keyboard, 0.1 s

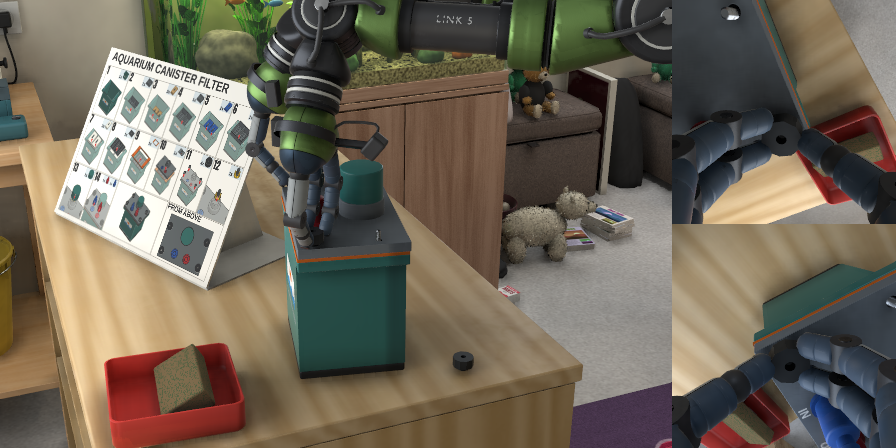R -63 466 1215, 10 99 -9, 97 -12 -22, 13, tips 0 -14 142, 12 17 145, -12 16 145. L -36 463 1040, -1 99 14, -34 12 -93, 15, tips 0 17 144, 12 -15 146, -12 -15 146. Base. Camera 672, -1 40 92, 100 2 0

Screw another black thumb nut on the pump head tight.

R> d1 e10 x13 thumb 0 1 -1 index 0 -1 -1 middle 0 -1 -1 L> w1 e10 x15 index 0 1 0
